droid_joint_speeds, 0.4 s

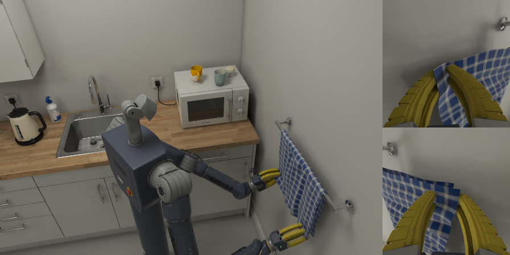R joints -14 23 12 98 52 39 -141, 497 -588 928, 80 -44 41, 36 -20 -91, 47. L joints 44 -16 -82 41 64 64 -146, 691 -288 944, 79 -44 43, -37 21 90, 1. Camera -364 -940 2176, 46 64 -61, 79 -61 -5

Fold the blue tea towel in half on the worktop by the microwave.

[-0.01, -0.01, 0.03, 0.03, 0.02, -0.02, -0.02, 0.58, 0.00, 0.00, 0.00, 0.00, 0.00, 0.00, 0.00, 0.98]
